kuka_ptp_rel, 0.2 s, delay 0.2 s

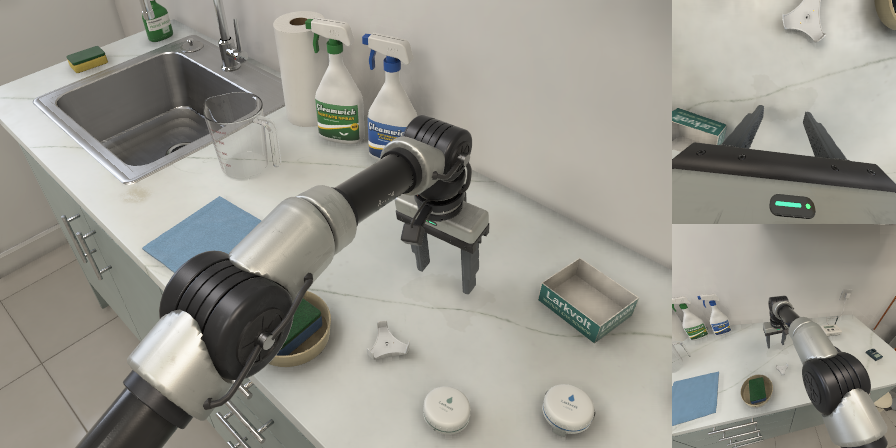R joints -7 63 -1 35 1 72 -1, 751 92 48, 17 2 -99, -14 99 0, 74. Torso joints 180. Camera 203 -322 769, 47 58 -67, 74 -67 -7

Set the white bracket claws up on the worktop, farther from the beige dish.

PTP_REL {A1 1.02, A2 -8.55, A3 1.38, A4 15.83, A5 -0.18, A6 -7.21, A7 -4.80}
GRIP(77.8)
